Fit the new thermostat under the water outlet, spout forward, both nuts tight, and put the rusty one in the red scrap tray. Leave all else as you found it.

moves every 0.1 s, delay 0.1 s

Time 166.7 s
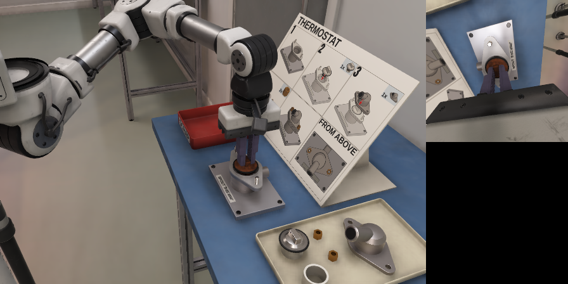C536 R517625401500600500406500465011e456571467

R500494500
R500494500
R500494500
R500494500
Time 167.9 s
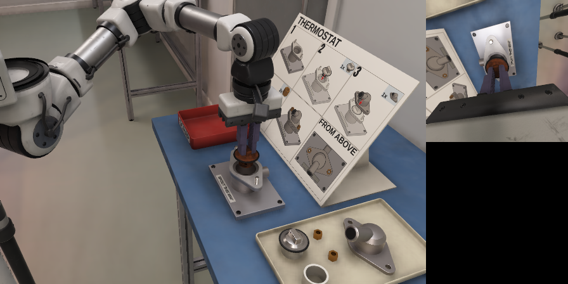C536 R517619401500600500406500465011e455568466

R500487501500501500500
R500486501
R499489503
R497493510
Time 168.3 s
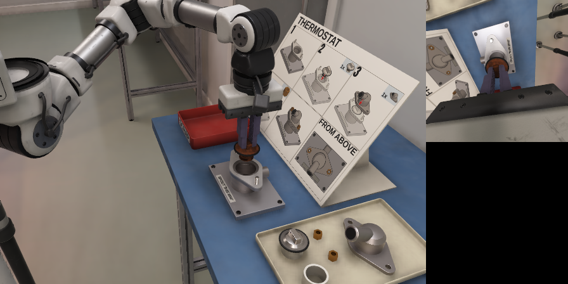C536 R517614401500600500406500466011e455566466

R495495518
R492496527
R490497532
R490499533
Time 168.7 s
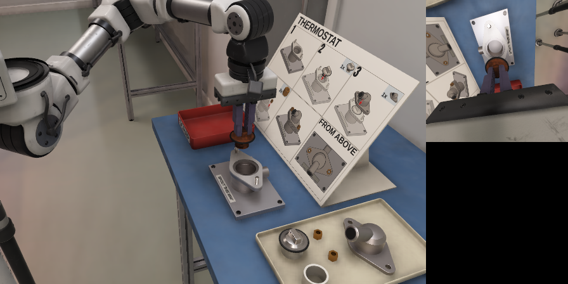C536 R514612412500600499406500466011e446567470

R491500532
R491502532
R490503534
R490504535
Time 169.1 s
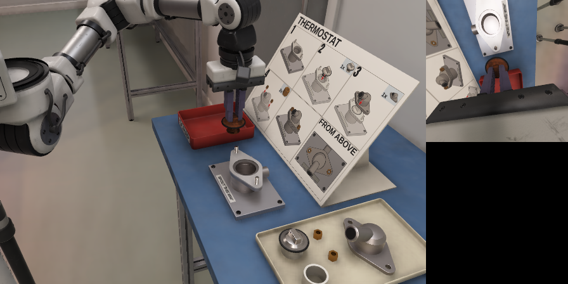C536 R510613426500600499406500466011e436570475

R490505534
R490506533
R491507532
R492508529
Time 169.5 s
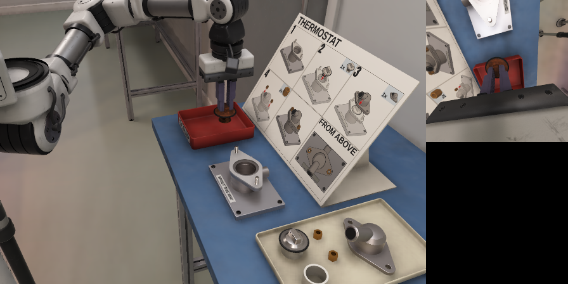C536 R506615440500600499406500466011e426574479

R492509526
R493510523
R495511520
R496514517
